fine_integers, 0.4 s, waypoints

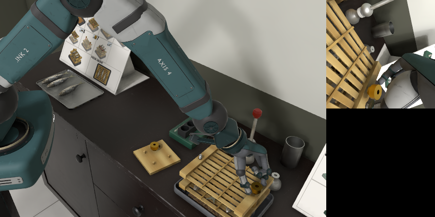R 652 -134 967, 14 -48 -87, 90 42 -9, 23, tips 15 20 124, 15 73 125, 6 44 74. Base. Camera 343 -625 1597, 12 79 -60, 99 -15 1
65237,-13355,96700,14306,23034,-4873,2331,1517,2029,12432,1505,7348,12504,632,4373,7375,0,0,0

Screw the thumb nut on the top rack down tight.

65064,-13267,96554,11422,22141,-5417,2307,1526,1964,12438,1501,7406,12505,630,4383,7397,-7,0,2
